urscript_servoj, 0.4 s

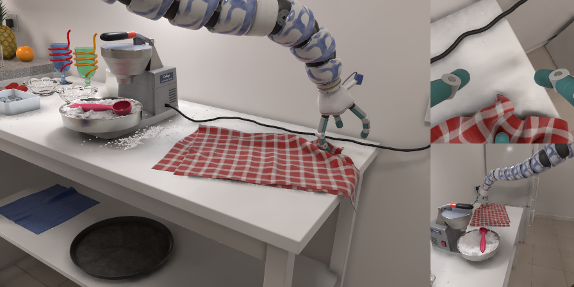R joints 10 19 13 6 16 -18 113, 885 -632 59, 43 -24 -87, -79 -57 -23, 91, tips 0 -48 146, 41 24 147, -56 32 144. Torso joints 769. Camera -137 -893 406, 78 51 -36, 56 -83 3
servoj([0.1720, 0.3300, 0.2238, 0.1058, 0.2840, -0.3160, 1.9708])
rq_move(91)
set_thumb([0.000, -0.048, 0.146])
set_index([0.041, 0.024, 0.147])
set_middle([-0.056, 0.032, 0.144])
set_torso([0.769])

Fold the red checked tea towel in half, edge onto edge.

servoj([0.0705, 0.2693, 0.3255, 0.2115, 0.4354, -0.4217, 1.9609])
rq_move(111)
set_middle([-0.041, 0.024, 0.146])
